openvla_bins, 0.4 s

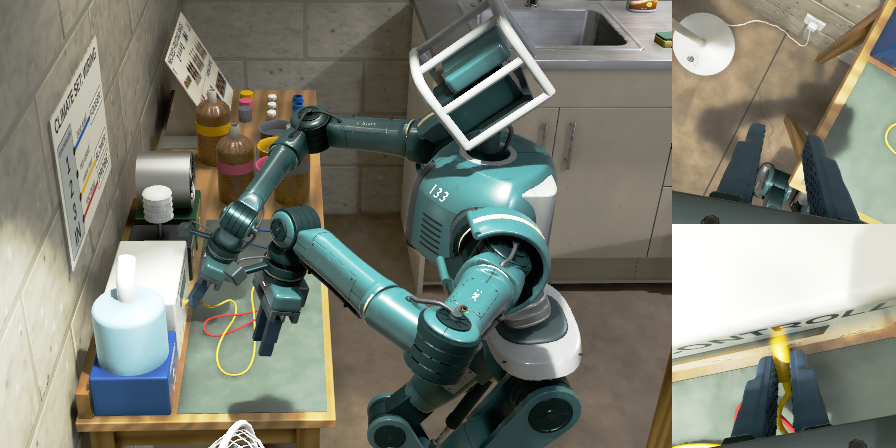R -292 153 1907, -48 77 42, -5 -50 86, 11. L -116 186 1473, -26 87 42, -30 -49 82, 30. Base. Camera 1162, 2 -86 -51

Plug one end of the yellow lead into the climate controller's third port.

126 127 128 128 128 128 71 128 128 128 128 128 128 70 128 128 128
